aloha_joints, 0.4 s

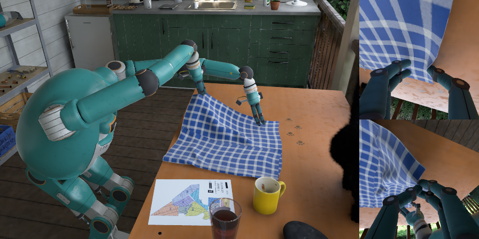R joints 145 6 -78 51 99 -80 -32, 506 265 168, 21 23 -95, -36 92 14, 0, tips 0 -2 144, 12 8 147, -12 1 144. L joints 113 57 -79 42 -74 62 97, 780 304 24, 39 -22 -90, 4 97 -22, 33, tips 0 25 145, 12 -24 147, -12 -24 147. Torso joints 308. Camera 736 -1013 783, -22 83 -50, 97 24 -4
[1.968, 0.992, -1.380, 0.726, -1.296, 1.075, 1.696, 0.26, 0.000, 0.025, 0.145, 0.012, -0.024, 0.147, -0.012, -0.024, 0.147, 2.534, 0.107, -1.359, 0.893, 1.727, -1.397, -0.564, 0.00, 0.000, -0.002, 0.144, 0.012, 0.008, 0.147, -0.012, 0.001, 0.144, 0.308]

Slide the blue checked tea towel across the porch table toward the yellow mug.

[1.972, 0.995, -1.387, 0.737, -1.304, 1.079, 1.706, 0.26, 0.000, 0.026, 0.145, 0.012, -0.024, 0.146, -0.012, -0.025, 0.146, 2.535, 0.112, -1.356, 0.898, 1.729, -1.402, -0.563, 0.00, 0.000, 0.007, 0.138, 0.012, -0.005, 0.141, -0.012, -0.005, 0.141, 0.308]
